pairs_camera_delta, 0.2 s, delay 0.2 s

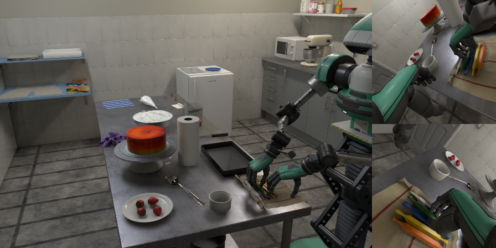R 310 263 1395, 0 94 33, -93 12 -35, 9, tips 16 34 124, 21 59 125, 4 57 125, -12 55 122, -27 55 109. L 358 250 1207, -12 91 39, 91 25 -32, 60, tips 15 -10 124, 21 -84 125, 4 -85 125, -13 -85 121, -28 -87 109. Base. Camera 1594, -1 -94 -34

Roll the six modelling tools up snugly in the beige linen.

R: position x=+0 y=-3 z=-2 grip=-9 thumb thumb_x=+1 thumb_y=+12 thumb_z=-4 index index_x=+0 index_y=-8 index_z=-3 middle middle_x=+0 middle_y=-3 middle_z=-1 ring ring_x=+0 ring_y=-1 ring_z=+0 little little_x=+0 little_y=+0 little_z=+0 | L: position x=+0 y=+0 z=+0 grip=-1 thumb thumb_x=+0 thumb_y=+0 thumb_z=+0 index index_x=+0 index_y=+0 index_z=+0 middle middle_x=+0 middle_y=+0 middle_z=+0 ring ring_x=+0 ring_y=+0 ring_z=+0 little little_x=+0 little_y=+1 little_z=+0 | base forward=+0 left=+0 turn_left=+0.0
